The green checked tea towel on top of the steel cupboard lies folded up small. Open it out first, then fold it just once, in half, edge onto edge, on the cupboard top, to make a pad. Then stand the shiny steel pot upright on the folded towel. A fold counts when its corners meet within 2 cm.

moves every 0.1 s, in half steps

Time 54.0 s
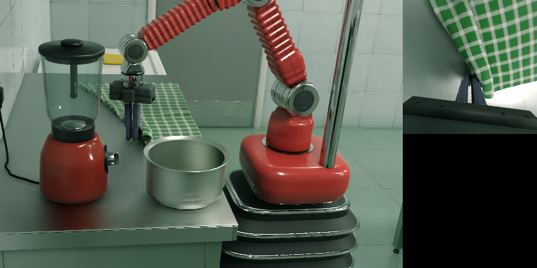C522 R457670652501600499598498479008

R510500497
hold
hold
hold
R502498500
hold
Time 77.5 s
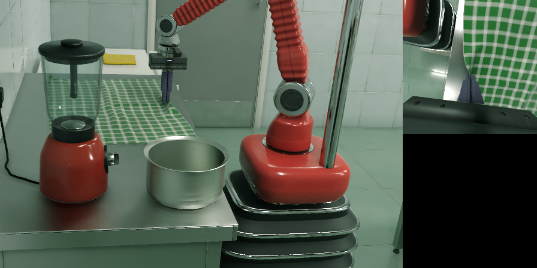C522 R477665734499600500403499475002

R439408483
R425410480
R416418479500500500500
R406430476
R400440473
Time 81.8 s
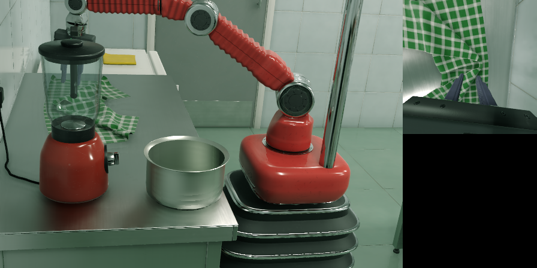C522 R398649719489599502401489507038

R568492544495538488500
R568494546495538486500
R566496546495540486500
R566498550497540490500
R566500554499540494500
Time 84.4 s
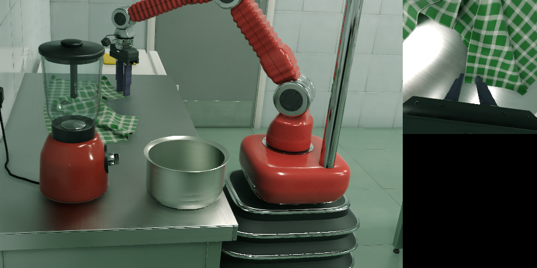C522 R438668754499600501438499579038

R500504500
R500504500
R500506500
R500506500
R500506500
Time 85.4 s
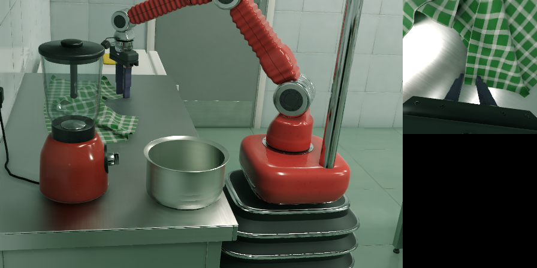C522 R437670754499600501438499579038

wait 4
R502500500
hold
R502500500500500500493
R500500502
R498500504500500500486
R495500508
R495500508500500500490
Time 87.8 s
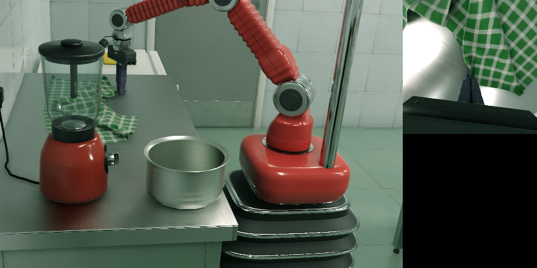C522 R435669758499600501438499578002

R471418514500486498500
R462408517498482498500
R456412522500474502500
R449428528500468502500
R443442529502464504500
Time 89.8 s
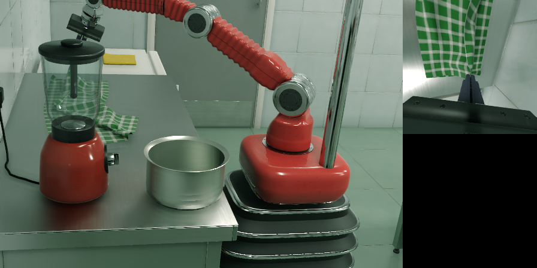C522 R385648780461591516408463489002

hold
R502496500
hold
hold
hold
hold
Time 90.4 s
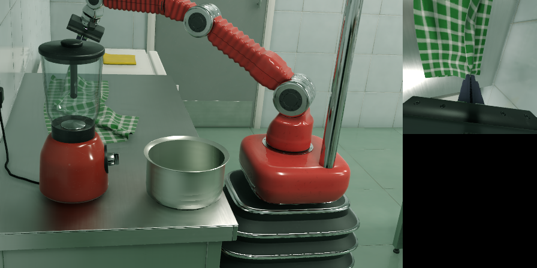C522 R385648780461590516408462488002

R478512504503494506500
R455526508509490511500
R443542509513488515500
R447542508513490515500
R459544507507492513500
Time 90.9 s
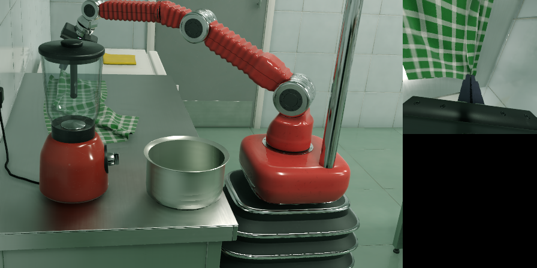C522 R374656782451585520413455479002

R472544504
R480540504502500504500
R484540503502500504500
R490522501
R498508502
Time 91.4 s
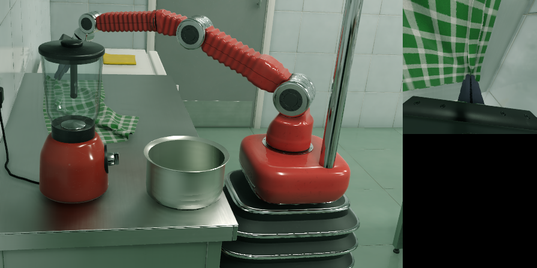C522 R370665782448583520415453477002

hold
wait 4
R506472497
R515446493500500498500
R521422490
R521418490498500498500
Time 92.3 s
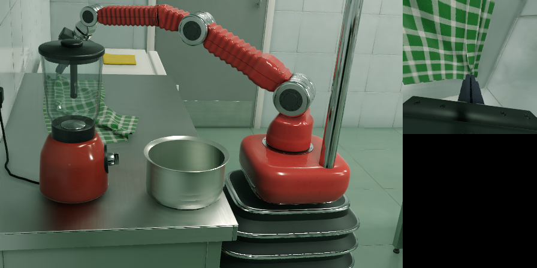C522 R372657781449584520414453477002

R523412488498500498500
R525414488
R523424488
R519440490
R511464493
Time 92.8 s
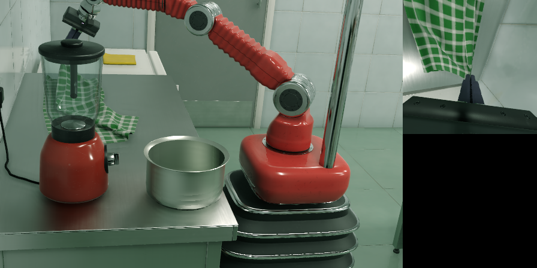C522 R377639779450584519414454478002

hold
hold
hold
hold
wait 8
R490518503
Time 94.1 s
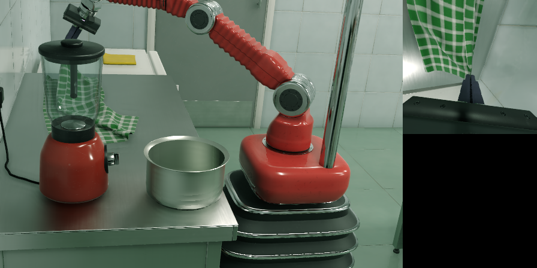C522 R378636778450584519414454478002

R478540504502498502500
R467562505502498504500
R467562505503496506500
R467568507503496506500
R469568507503498506500
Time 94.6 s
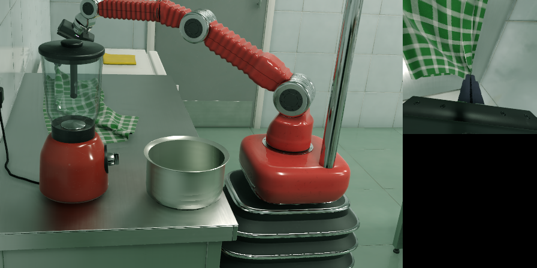C522 R370652779447582520416452475002

R475562506503498506500
R482552504
R486542503
R488538501
R494522501
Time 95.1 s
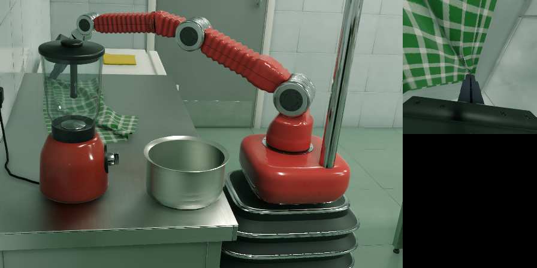C522 R366665780445581520417451474002

hold
hold
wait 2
R496494500500500500522
R494490501500500500540
R490490503500500500540
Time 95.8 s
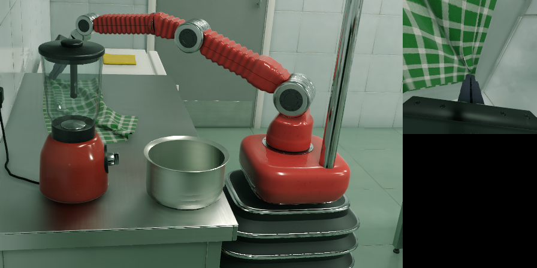C522 R365665780445581521417450474002

R488486505500500500540
R488486505500500500539
R490480503500500502500
R496460502501500506500
R500438500503500508506
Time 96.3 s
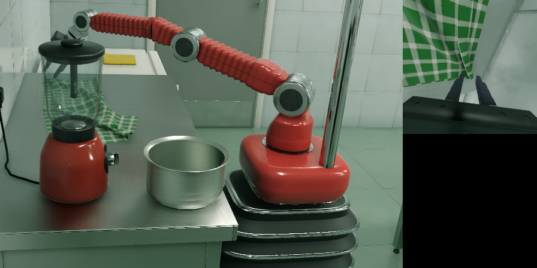C522 R363661781444580521418450474041

R513426489501504506500
R526436478498510502500
R539452469490518495500
R545474466485526487500
R550488458481530482500
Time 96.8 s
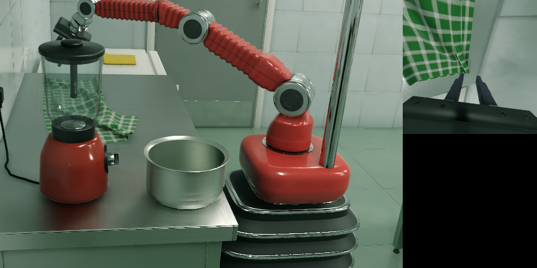C522 R368648777445581523416448482038

R554492452479532482500
R560492453479532482500
R558494451480532480500
R561494449480532480500
R559494449480532480500
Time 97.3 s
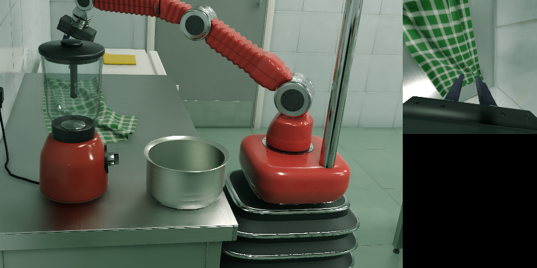C522 R383646764467592520409463518038

R561492449480532480500
R559494449480530480500
R561492449480530480500
R559492449480532480500
R559494447480532480500
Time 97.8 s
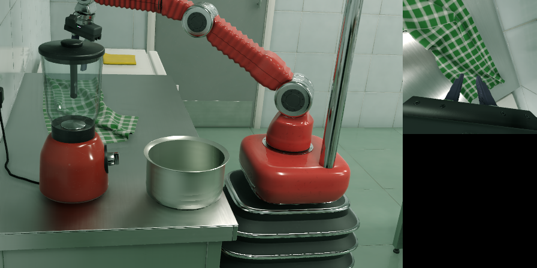C522 R396645752484598511412481544038

R557496445481532482500
R561498443485534487500
R563500439491536491500
R566502437496540496500
R564506437498540498500
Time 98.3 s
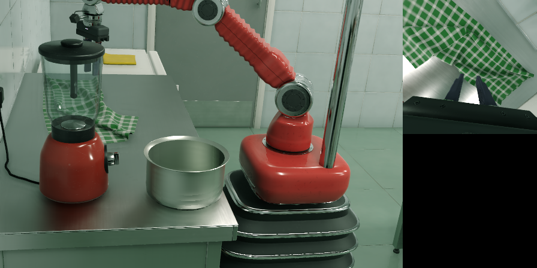C522 R413645737497600502431497573038

R566508435498540500500
R566508437498540498500
R564508435498542498500
R564510435498542498500
R566508435498542498500
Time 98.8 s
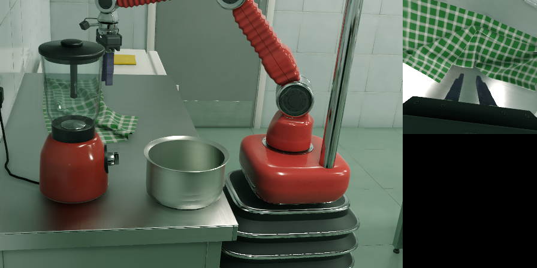C522 R429648720498600501461498592038

R566508435498540498500
R564510435498540498500
R562510437498540498500
R557514443498542498500
R550518450498538498500
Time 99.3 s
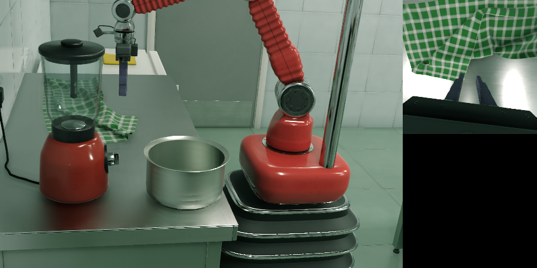C522 R444652705499600501496499600038

R539536461498526498500
R528552472500514500500
R515560485
R506556495
R500536500
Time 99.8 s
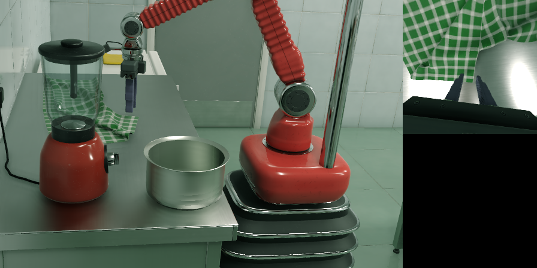C522 R450664699500600501509499600038

hold
hold
hold
R502498500498498500500
R506502501496496500500
R506504501496496500500
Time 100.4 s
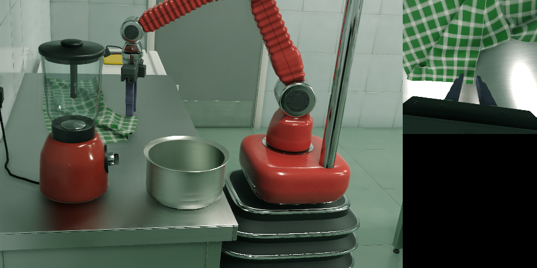C522 R450666699500600500508500600038

R504506500
R502506500
R502506500
R502504500
R500504500
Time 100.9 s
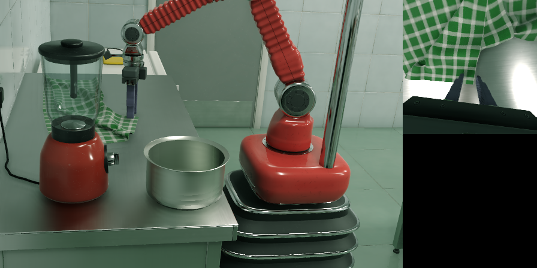C522 R451668699500600498507502600038

R500504500
R500506500
R502506500
R502504500
R500498500
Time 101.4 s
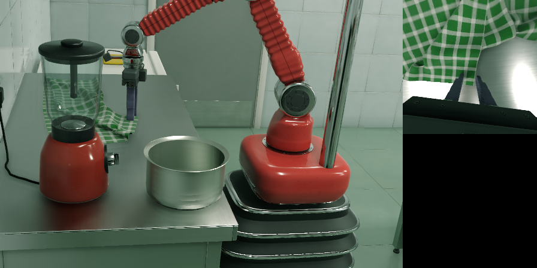C522 R451670699500600498507502600038

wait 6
R502498502500498500500
R502500502
hold
R500500500500500500493
R500500498
R501500494500500500486
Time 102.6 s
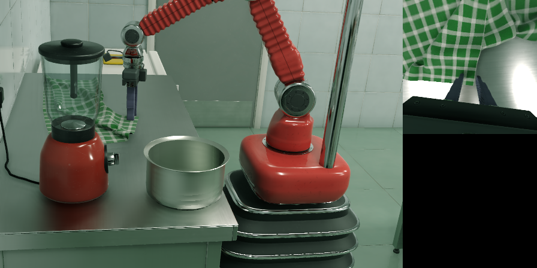C522 R451670699500600498506502600038

R501500492
R501500492500500500483
R501500492
R501500490502500500491
R499500490502500500491
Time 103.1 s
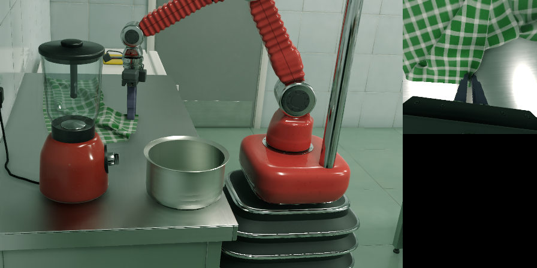C522 R451670697500600498506502600008

R499500490
R501500492500500500495
R501500490
hold
R500500496
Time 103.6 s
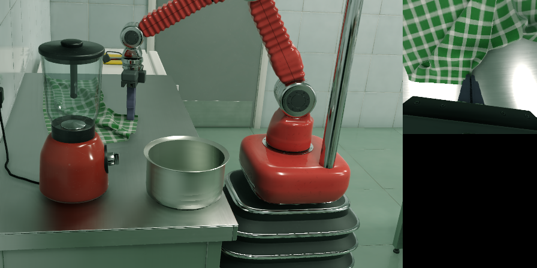C522 R451670695500600499506501600002

hold
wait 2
R497474492500506500500
R491446483500512500500
R485416469502518500500
R479408460502522498500
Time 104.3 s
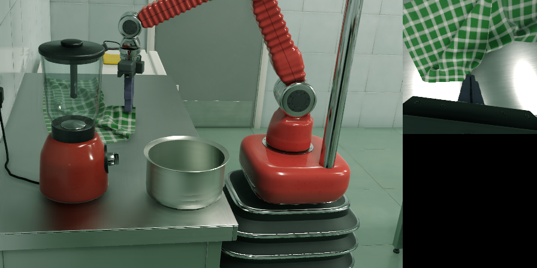C522 R449659690500600500515500599002

R476418454502528498500
R474436452500536498500
R471448445500540500500
R467452439498540500500
R465458437498540500500
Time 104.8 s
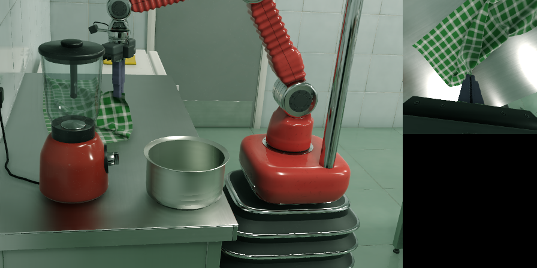C522 R441644677501600500545500589002

R463466437500540500500
R459474438500540500500
R457480438500538502500
R457486440500538502500
R457488440500540500500
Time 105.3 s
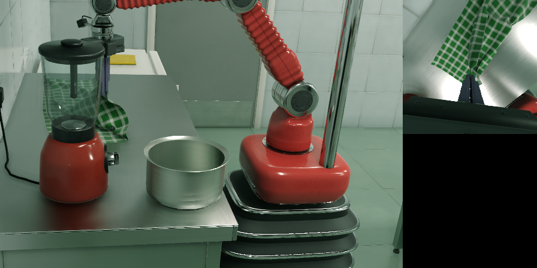C522 R431638661500600500572500569002

R453494440500540500500
R449500441500540500500
R447508441500540502500
R446512445498538502500
R456510456498532502500
